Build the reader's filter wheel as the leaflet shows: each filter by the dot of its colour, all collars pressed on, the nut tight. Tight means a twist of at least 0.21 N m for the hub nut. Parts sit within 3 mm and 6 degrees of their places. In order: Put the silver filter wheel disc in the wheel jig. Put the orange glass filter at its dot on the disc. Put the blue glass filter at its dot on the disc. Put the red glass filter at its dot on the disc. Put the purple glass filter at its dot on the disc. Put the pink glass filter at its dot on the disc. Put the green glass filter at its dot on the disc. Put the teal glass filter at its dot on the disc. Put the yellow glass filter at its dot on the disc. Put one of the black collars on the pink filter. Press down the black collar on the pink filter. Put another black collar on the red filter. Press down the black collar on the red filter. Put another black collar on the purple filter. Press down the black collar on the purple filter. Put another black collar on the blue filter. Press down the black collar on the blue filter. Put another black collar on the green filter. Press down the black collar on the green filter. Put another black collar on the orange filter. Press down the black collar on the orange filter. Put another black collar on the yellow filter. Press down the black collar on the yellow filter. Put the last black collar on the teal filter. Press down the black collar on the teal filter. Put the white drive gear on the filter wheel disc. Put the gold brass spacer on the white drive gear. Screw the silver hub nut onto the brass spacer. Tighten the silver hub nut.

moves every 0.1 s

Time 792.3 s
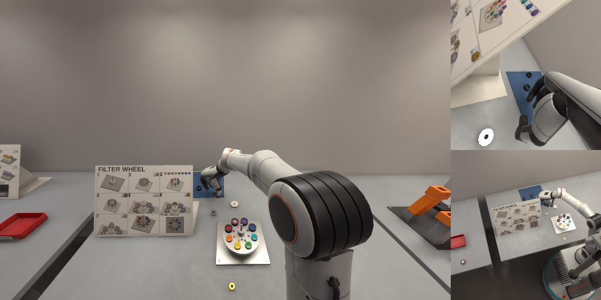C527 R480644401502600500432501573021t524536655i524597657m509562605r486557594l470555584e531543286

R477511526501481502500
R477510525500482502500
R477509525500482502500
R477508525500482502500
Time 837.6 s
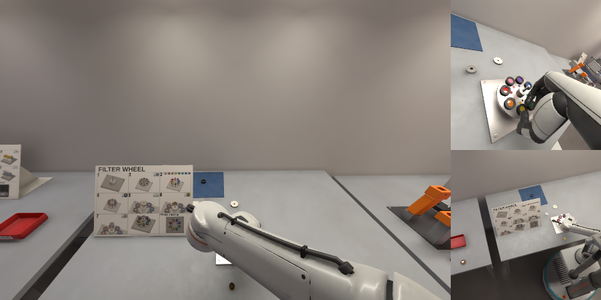C527 R511640331500600500574500568004t524547655i526583657m509561605r486557594l470555585e560543236

R501502500t500504500i500495500
R501503500t500504500i500495500
R501506500t500504500i501495500
R500509500t500504500i501494500
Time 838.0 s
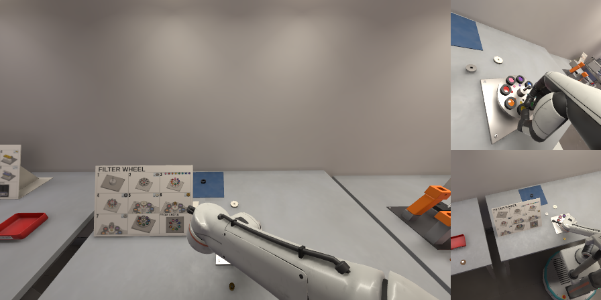C527 R512641331500600500574499568000t524551655i526578656m509561605r486557594l470555585e560543236

R500511500t500504500
R500514499t500504500
R500516499
R499516499
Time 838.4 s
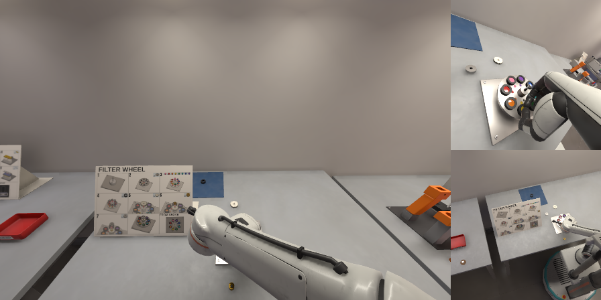C527 R511642332500600502574499567000t524555653i527575654m509561605r486557594l470555585e559543237

R499516498t501503501
hold
Rt501502502
hold
Ri499503503
R500512498t501500500i499501501r500500499l500500499
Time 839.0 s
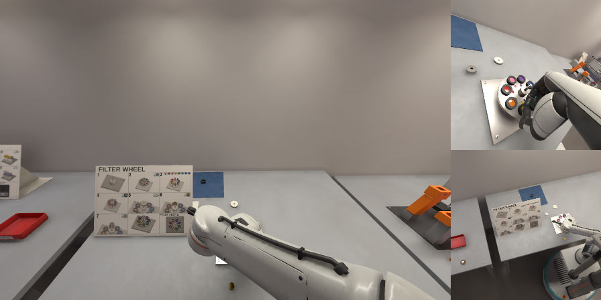C527 R511642332499600502574499568000t524557653i527575654m509561605r486557594l470555585e560543237

R500506498t502505498i501495499m500500496r500500496l500501497
R501500499t503510495i502490496l501500496
R501494499t503511495i502489496m500500495r500500496l501501496
R500488499t502508496i501493496m500500498l501500498
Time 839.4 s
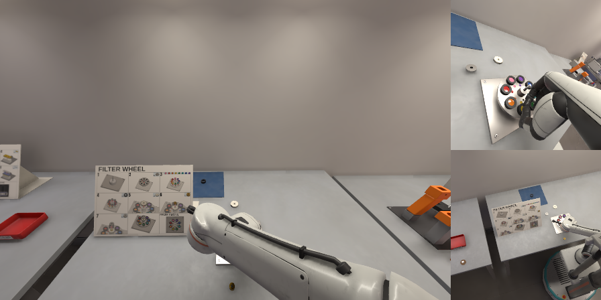C527 R512641331500600500574500568000t524558653i528573654m509562601r486557590l470556581e560543236

R500482500t500497499i499505500m500500501r500500501l500500501
R499479503500499500500t499484502i497518502m500500503r500500503l500500503
R497475507500497500500t500480503i497518502m500500503l500500503
R495478514500493500500t500482504i497518502m500500503r500500503l500500503
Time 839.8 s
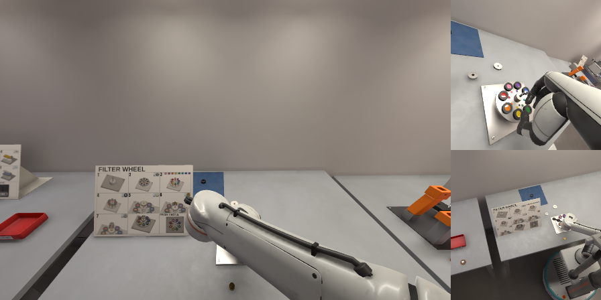C527 R510631333500600500571500570013t524542655i525590656m509562603r486557592l470556583e562544234

R493486523500489500500t500491502m500500503
R491494531500486500500t500497499
R491498536500483500500i500501500
R492500539500481501500t500500499
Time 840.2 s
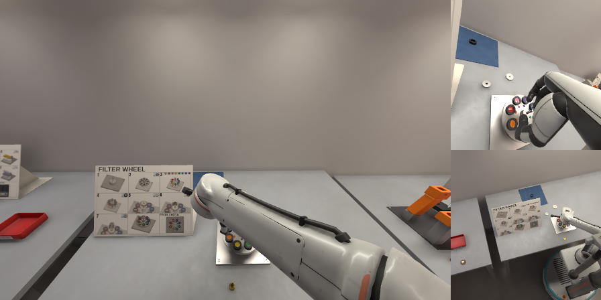C527 R507628347501600498553501585021t524536655i524597656m509562606r486557593l470556585e555542236

R493502540501481501500
R494503541502482501500
R495505541503482501500
R496506541503481501500
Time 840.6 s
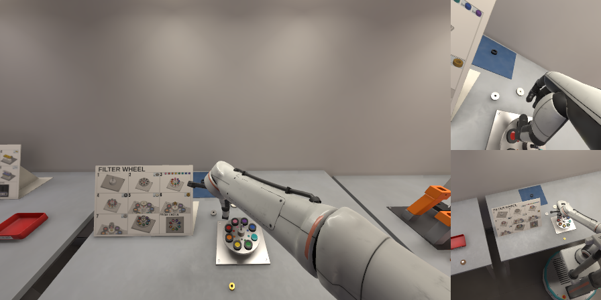C527 R504630365501600498527501596021t524536655i524597656m509562606r486557593l470556585e546539243

R497507541502481501500
R497509541502482502500
R496510541502482502500
R495510541503482501500
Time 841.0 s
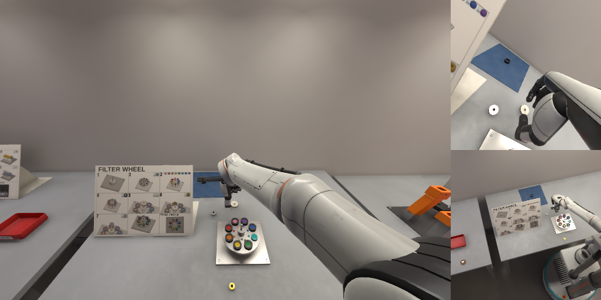C527 R501634383501600498498502600021t524536655i524597656m509562606r486557593l470556585e539538256

R495511542503482501500
R494512540502482502500
R492512540502481502500
R490512538502482501500
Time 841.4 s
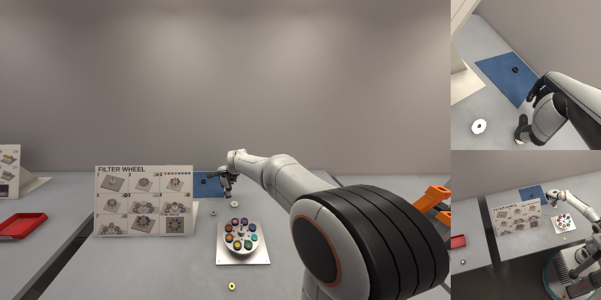C527 R498640401501600499469502595021t524536655i524597656m509562606r486557593l470556585e535540274

R487512538502482501500
R484512536502482502500
R481511535502482502500
R479511533501482502500
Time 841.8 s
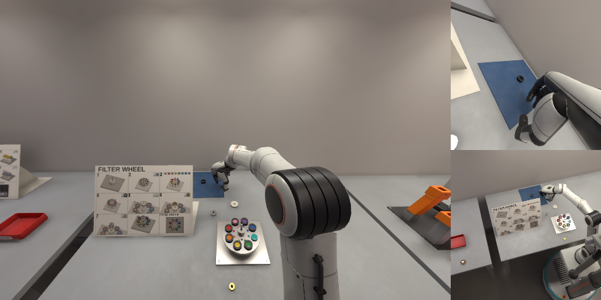C527 R492645415501600499447501585021t524536655i524597656m509562606r486557593l470556585e532546294

R475511532501481502500
R471509530501482502500
R466507528501482502500
R464507525501483502500
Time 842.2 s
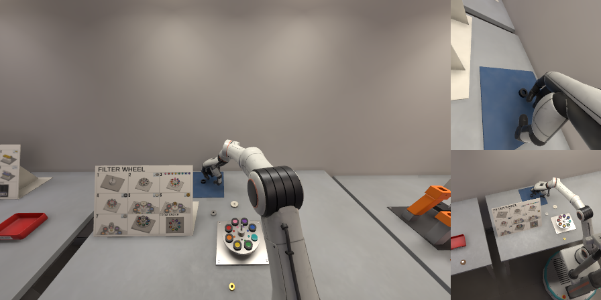C527 R477649430501600499423501564021t524536655i524597656m509562606r486557593l470556585e527559313

R465506521501485502500
R469504516501487502500
R477502510501491501500
R487501505501496501500
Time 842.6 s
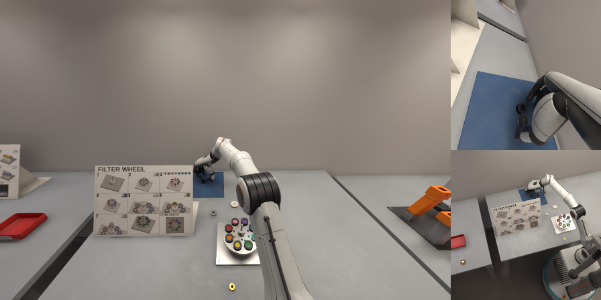C528 R465651437501600500413501550021t524536655i524597656m509562606r486557593l470556585e522572325

hold
hold
R501498499500500501500
hold
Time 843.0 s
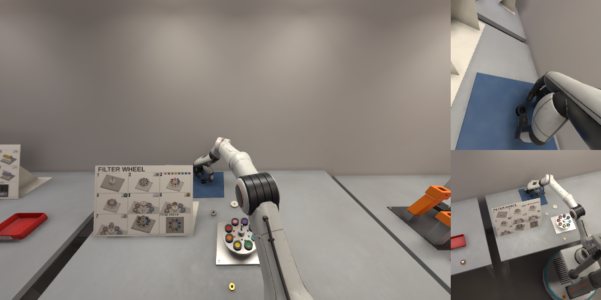C527 R464651437500600500413500549021t524536655i524597656m509562606r486557593l470556585e522573325

hold
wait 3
R501498498
hold
hold
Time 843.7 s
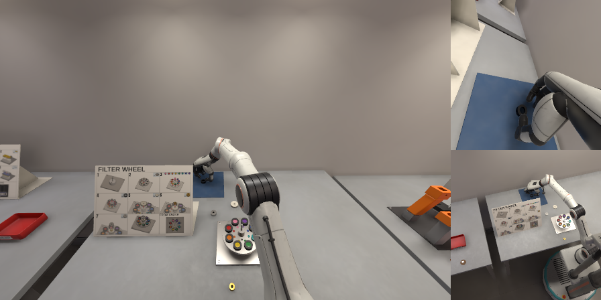C527 R464651437500600500413500549021t524536655i524597656m509562606r486557593l470556585e522573325

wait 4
R501501499
R501504499
R501507498
R501508498
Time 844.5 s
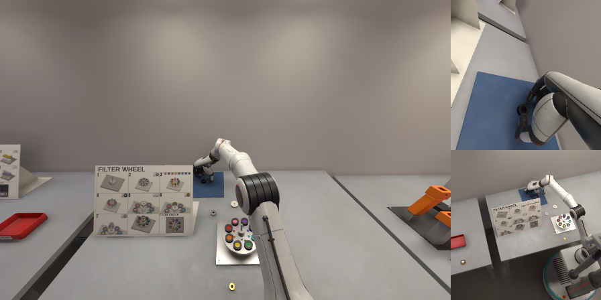C527 R464653437500600500413500549021t524536655i524597656m509562606r486557593l470556585e522573325

R501506499
R501505500
R501503499
hold
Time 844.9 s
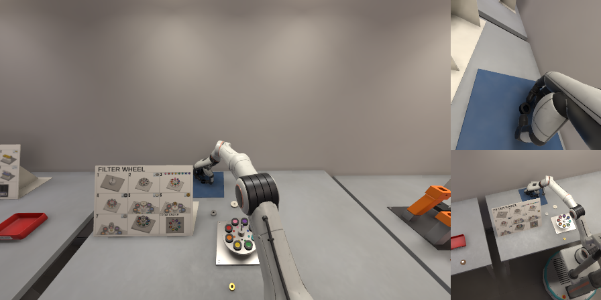C527 R464656437500600500413500549021t524536655i524597656m509562606r486557593l470556585e522574326

hold
R501500499
Rt500505500i500495501
hold
hold
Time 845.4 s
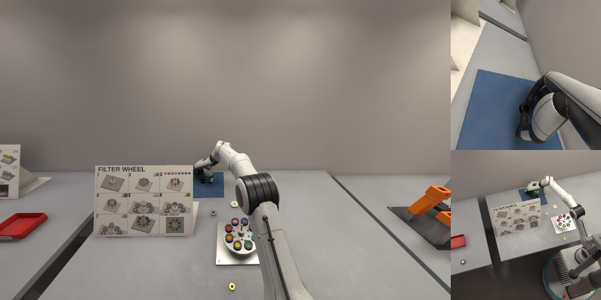C527 R464656437500600500413500549016t524541655i524594657m509562606r486557593l470556585e522574326

R501501499i501495500
Rt500501500i501494500
Rt500501500
Rt500499499i500499499
Rt500501498i500498498m500500498r500500498l500500498
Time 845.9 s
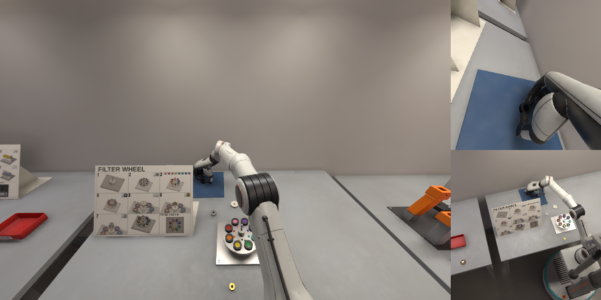C527 R464656437500600500413500549014t524541655i525590657m509562606r486557593l470556585e522574326

Rt500503498i500497498m500499495r500500496l501500496
Rr500500496l501501496
R501498499t501504500i501496500m500500495r500500496l501501496
R501497499m500500495r500500496l501501496
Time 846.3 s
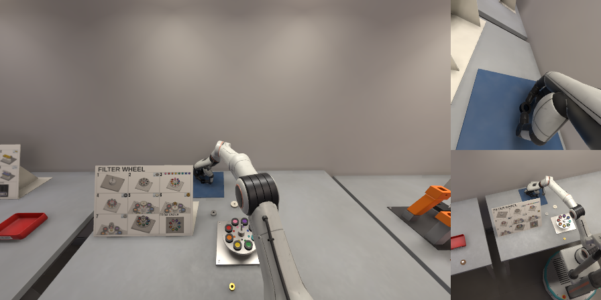C527 R464656437500600500413500549012t524542654i525590656m509561600r486557589l470556581e522574326

R501494499r500500496
R501491499t500504499i500495499m500500496r500501496l500501497
R501489499i500495498m500500496r500501496l500501497
R501490499t500505498m500500496r499501496l500501497
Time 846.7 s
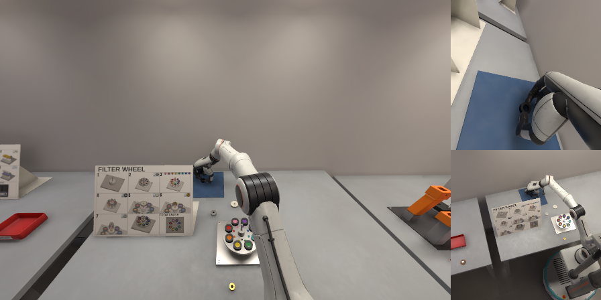C527 R464653437500600500413500549012t524542655i525589657m509561595r487558584l470558576e522573325

R501492499m500500496r499501497l500501497
hold
Rm500502498r500502498l500501498
hold
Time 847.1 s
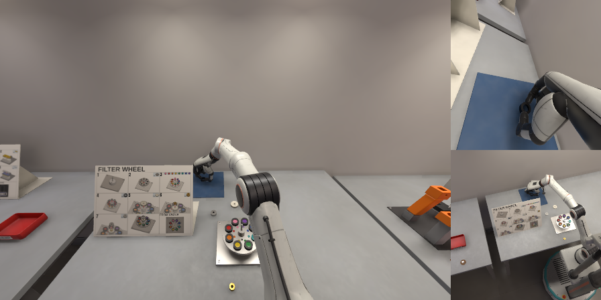C527 R464652436500600500413500549012t524542654i525589657m509562591r486559580l469559573e522573325

hold
R504498494t500504499m500501498r499502499
R509496487500501500500
R515493477500502500500
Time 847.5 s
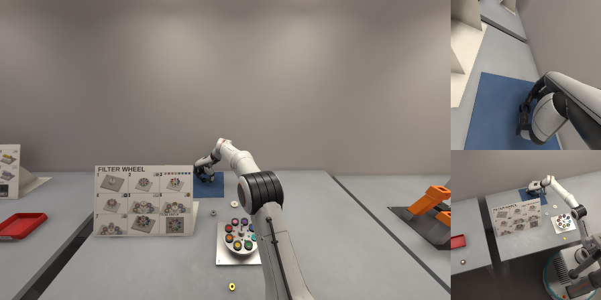C528 R467651433500600500414500550013t524542655i525589656m509564589r485561580l469559572e523570323

R521490468500503500500
R526489462500503500500
R528489459500503500500
R529489457499504500500
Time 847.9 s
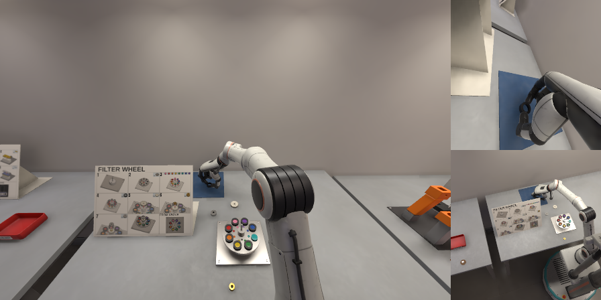C527 R478647416499600501416499555013t524542655i525589656m509564589r485561580l469559572e529554307

R529488455499504500500
R529488456499504499500
R529489457498503499500
R529489457498503499500
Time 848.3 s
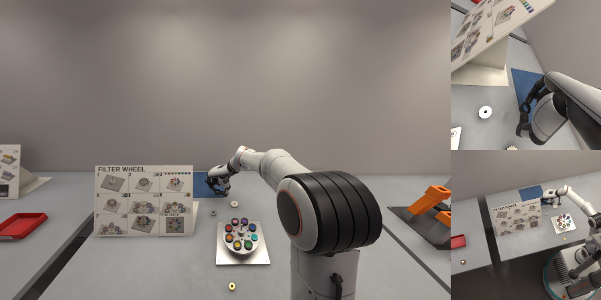C527 R491642398499600502420498560013t524542655i525589656m509564589r485561580l469559572e534543287

R528489457498503499500
R529488455498504499500
R529489457498504499500
R529489457498503499500
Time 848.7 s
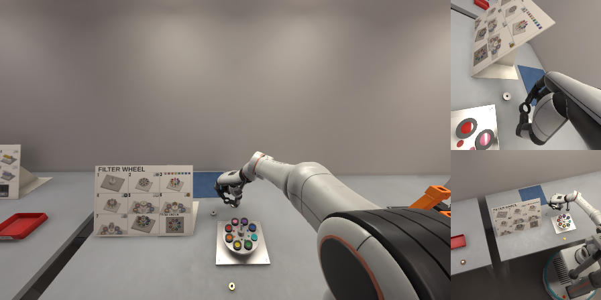C527 R503637379499600502424498565013t524542655i525589656m509564589r485561580l469559572e538538265

R528490457498503499500
R529492455498504499500
R529495457498504499500
R529497457498503499500
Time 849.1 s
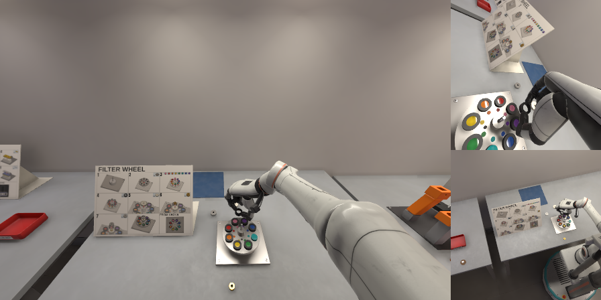C527 R516634360499600502428498569013t524542655i525589656m509564589r485561580l469559572e538539243

R528500458498503499500
R526505461498503499500
R523509466497503499500
R517512476497502499500
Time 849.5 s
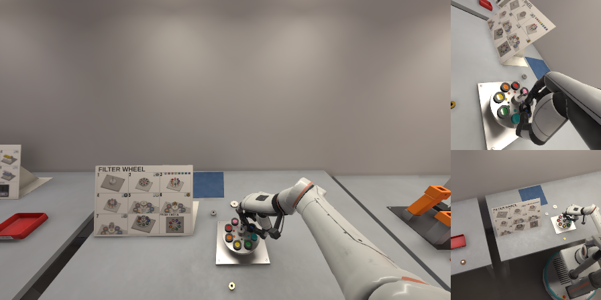C527 R526637344499600502432498573013t524542655i525589656m509564589r485561580l469559572e532544226

R512512484
R506507493498500499500
hold
hold
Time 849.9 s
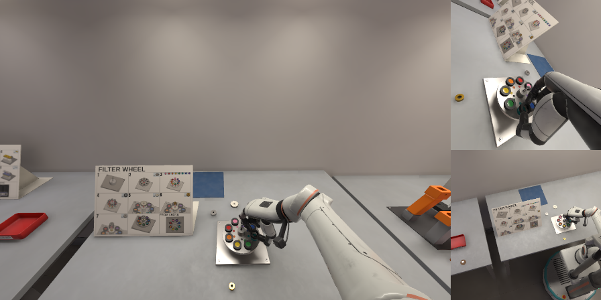C527 R528640341499600501432499573013t524542655i525589656m509564589r485561580l469559572e529545224

R500500500499500499500
hold
R501499500
hold
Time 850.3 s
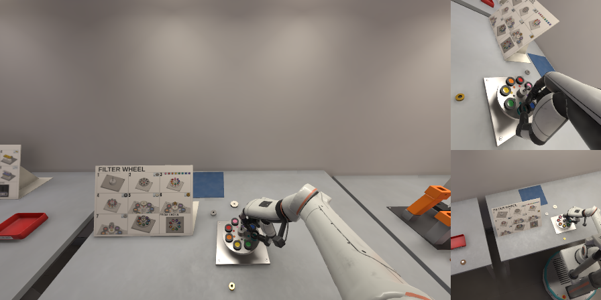C527 R529640341500600500432500573013t524542655i525589656m509564589r485561580l469559572e530545224

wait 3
R500500500
R500501501
hold
hold
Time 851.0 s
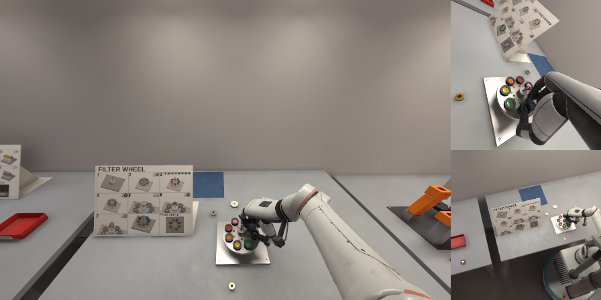C527 R528640341500600500432500573013t524542655i525589656m509564589r485561580l469559572e530545225

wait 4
R500501499
R501503499
R501504499
R501505499
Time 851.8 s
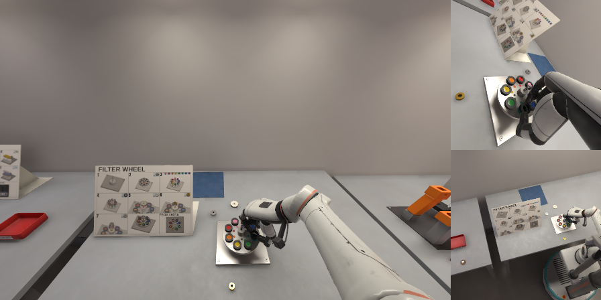C527 R529641341500600500432500573013t524542655i525589656m509564589r485561580l469559572e530545225

R500505500
R500504500
hold
hold
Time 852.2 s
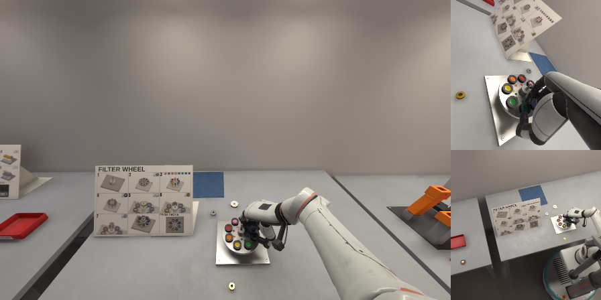C527 R528643340500600500432500573013t524542655i525589656m509564589r485561580l469559572e530544225

hold
Rt500502499i500498499
Rt499500500i500499500
Rt500499500i500501500
Rt500498500i500502500
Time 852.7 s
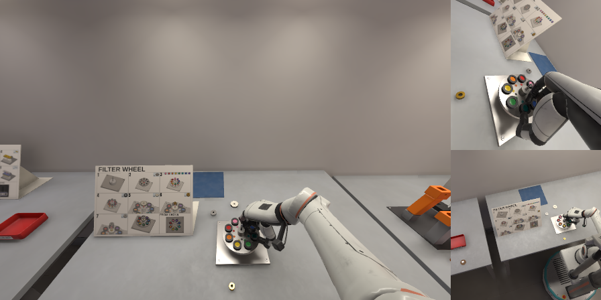C527 R528643340500600500432500573014t524541655i525589657m509564589r485561580l469559572e530544225

Rt500498500i500503500
Rt500497500i500503500
Rt500498500i499503500m500500502r500499501l500499501
Rt501500500m500499508r500498506l501497504
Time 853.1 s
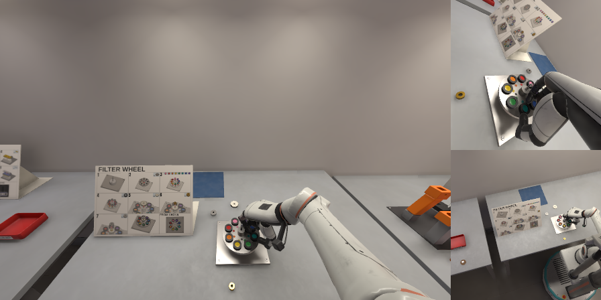C527 R528643340500600500432500573018t524539655i525593657m509564589r485561580l469559572e530544225

Rt500501500m500499508r500498505l501497508
Rm500500508r500498509l500499506
Rm500500508l501500503
Rm500499508r500499507l501500502
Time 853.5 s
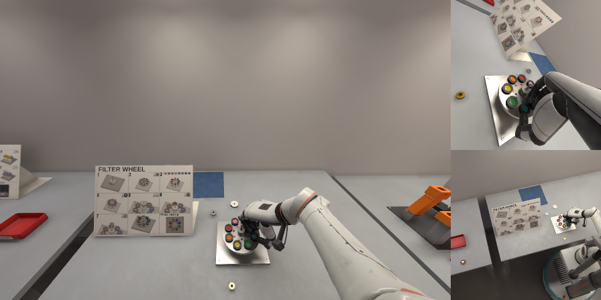C527 R528643340500600500432500573018t524539655i524594657m509563598r486558588l469556580e530544225

R501499500r500500503l501500502
Rr500500503l500500502
Rr500500502l500500502
Rl500500502
Rl501500502
R500497500
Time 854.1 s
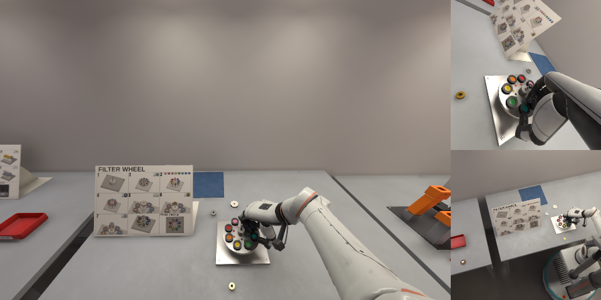C527 R529643340500600500432500573017t524539655i524594657m509562605r486557594l469556583e530544225

R500493500l501499501
R500492500t500505500i501495500m499500501
R501494500
Ri501495500
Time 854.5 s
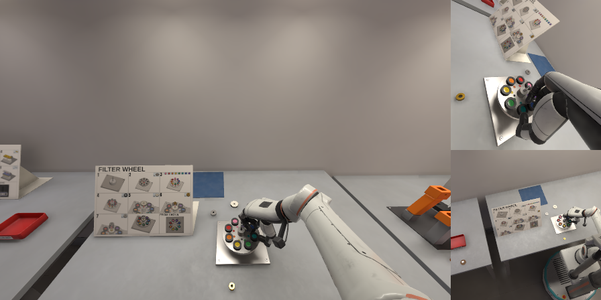C527 R529640340500600500432500573012t524543655i525591657m509561605r486557594l470555584e530545224

R500498500t500502500i500494500
R500499500
Rt500502500i500494500
R501501500t500503500i501494500
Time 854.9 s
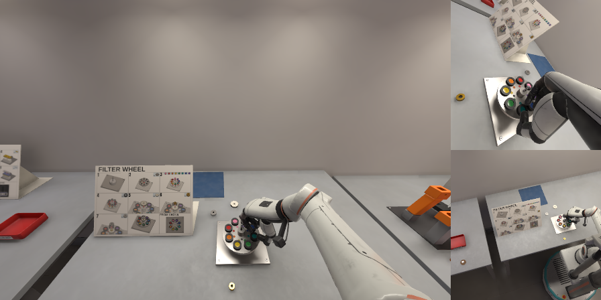C527 R529640340500600500432500573007t524545655i525586657m508561605r486557594l470555584e530545224

Rt500503500i501494499
R500502500t500504500i501494499
R500503500t500504500i500494500
R500506500t500504500i500495500
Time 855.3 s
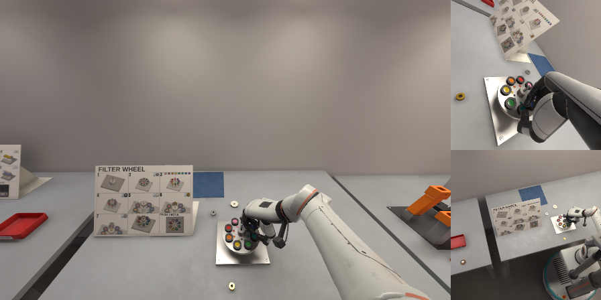C527 R529640340500600500432500573000t524549655i526579657m508561605r486557594l470555584e530545225

R500509500t500504500i501495500
R501511499t500504500i501496500
R501514498t500504500
R501516498t500504500
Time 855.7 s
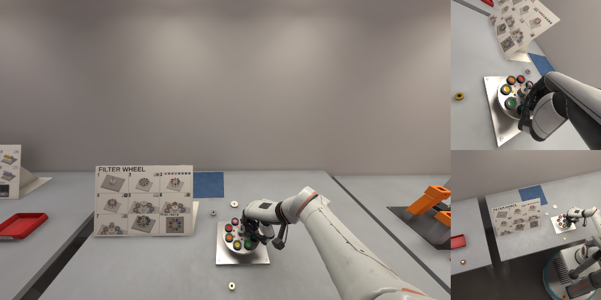C527 R528642341500600501432499573000t524553654i527574655m508561605r486557594l470555584e530544226

R501516498i499500502
R501516498
hold
Rt500502502
hold
Rt501502502i499504503
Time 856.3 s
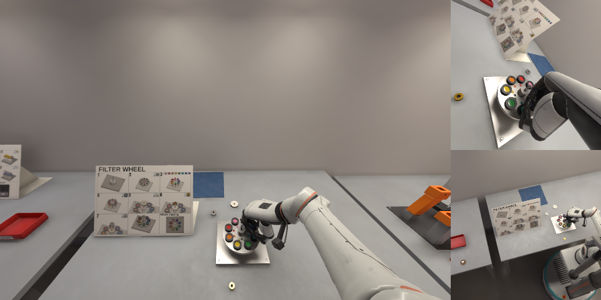C527 R528642342499600501432499574000t524556653i527573654m508561605r486557594l470555584e530544226

R502512497
R502506498
R501500498t501502501i499504503
R501495499t501500500i500501502m500500499r500500499
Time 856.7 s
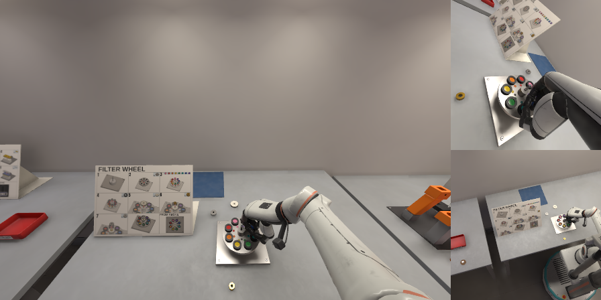C527 R529641340500600500432500573000t524558654i527577656m508562606r486557594l470555584e530544225

R500492503t500498500i499502501
R498491509t499488501i498510501
R494492518t499480502i497519501m500500501r500500501
R491492529t499478501i497519501
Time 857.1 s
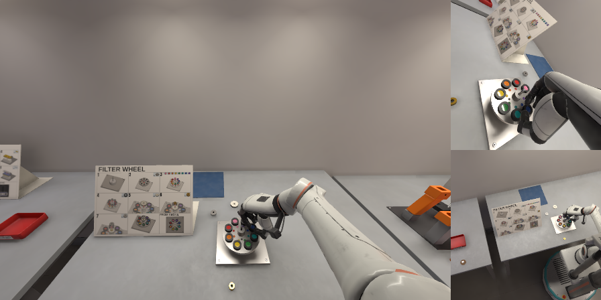C527 R527638346500600500432500573011t523543656i525590657m509562605r486557594l470555584e532543228

R489493537t500484500i498516500
R486493544t500492500i499508500
R485496547
R485500548
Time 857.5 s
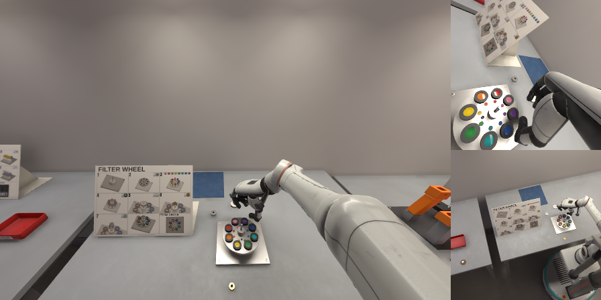C527 R520636365501600498432502573028t523532656i523601657m509562606r486557594l470555584e537539245

R485506546
R486515545
R487524542
R488529537
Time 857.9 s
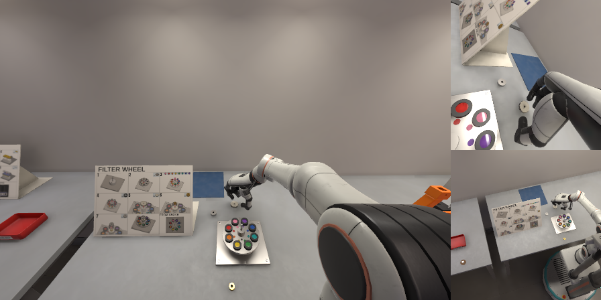C527 R514644385501600498432502573029t523532656i523601657m509562606r486557594l470555584e539539267

R491527530
R494521521
R497512511
R499505504
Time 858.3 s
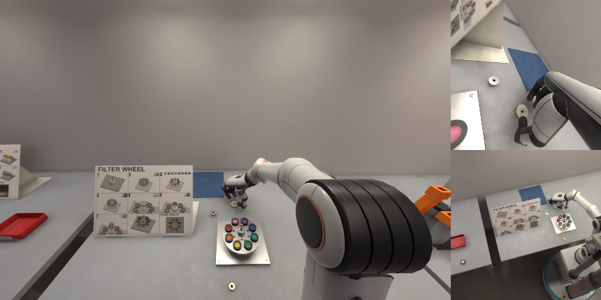C527 R511652393501600499432501573029t523532656i523601657m509562606r486557594l470555584e539541280

hold
hold
hold
hold
R501499499
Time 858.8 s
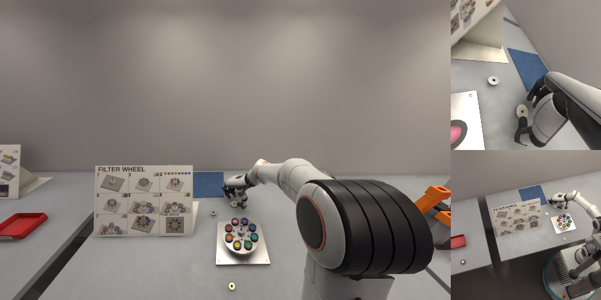C527 R511652393500600500432500573029t523532656i523601657m509562606r486557594l470555584e539541280

hold
R501498499
hold
R501499499
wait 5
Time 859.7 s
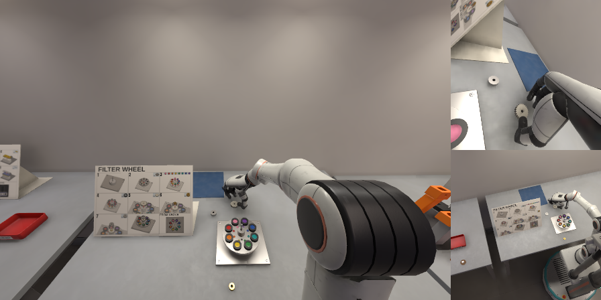C527 R511652393500600500432500573029t523532656i523601657m509562606r486557594l470555584e539541279

R501502498
R502504497
R502506498
R501507499
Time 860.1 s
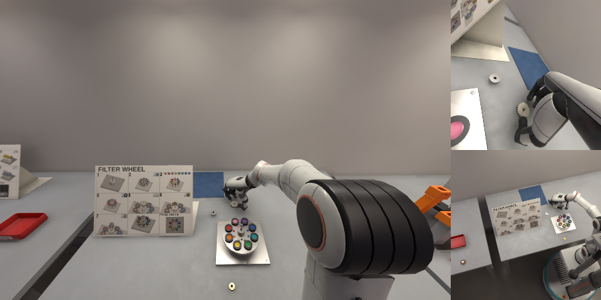C527 R512655392500600500432500573029t523532656i523601657m509562606r486557594l470555584e539541280

R501507499
R500505499
R500503499
R500502499
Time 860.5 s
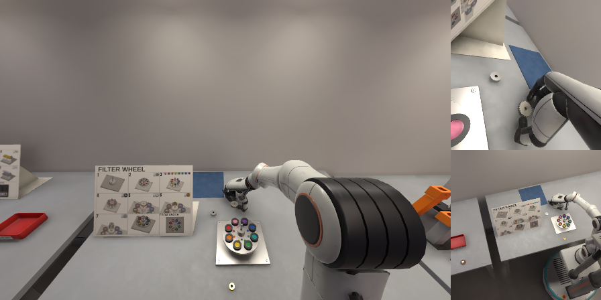C527 R512657392500600500432500573029t523532656i523601657m509562606r486557594l470555584e539541281

hold
hold
Rt501507499i500498500
Rt501509499i501495500
hold
